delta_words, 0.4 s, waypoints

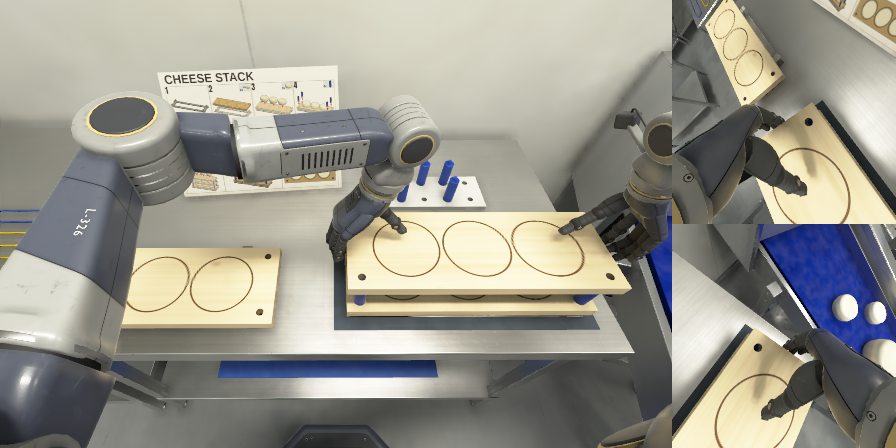R 462 482 348, -40 92 -2, 92 40 0, 93, tips 15 -12 123, 21 96 127, 4 96 126, -12 106 122, -28 105 102. L 60 480 349, 38 92 -1, 92 -38 1, 96, tips 15 12 123, 21 -101 126, 4 -100 126, -13 -106 122, -28 -105 102. Base. Head 0 52. Camera 637, 0 79 62, 100 0 0

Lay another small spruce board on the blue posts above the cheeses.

R right 6 up 5 near 2 tipleft 1 close 2t500500500i500499500m499498500r500500500l500500501 L left 6 up 6 near 2 tipright 1t500500500i501494498m499506501r500500500l500500500 E501500
